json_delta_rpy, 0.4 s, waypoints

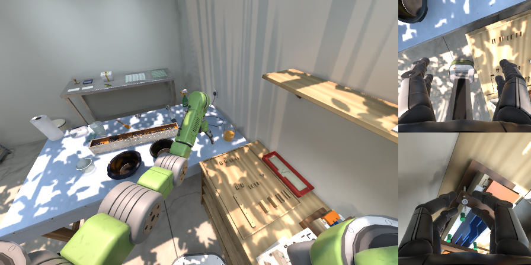R 59 -794 150, 0 0 -100, -75 66 0, 27, tips 18 -22 146, 18 22 147, -18 22 146, -18 -22 146. L 635 -38 298, 0 0 -100, 0 -100 0, 126, tips 18 74 147, 18 -74 147, -18 -74 147, -18 74 147. Base. Camera 116 -9 850, 73 -4 -68, -6 -100 0

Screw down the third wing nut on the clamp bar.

{"right": {"position": {"x": 0.0, "y": 0.0, "z": 0.1}, "grip": 0.12, "thumb": {"thumb_x": 0.0, "thumb_y": 6.0, "thumb_z": 0.0}, "index": {"index_x": 0.0, "index_y": -7.4, "index_z": 0.0}, "middle": {"middle_x": 0.0, "middle_y": -5.1, "middle_z": 0.0}, "ring": {"ring_x": 0.0, "ring_y": 5.1, "ring_z": 0.0}}, "left": {"position": {"x": 0.0, "y": 0.1, "z": 0.0}, "rotation": {"roll": -0.1, "pitch": -0.1, "yaw": 0.0}}}
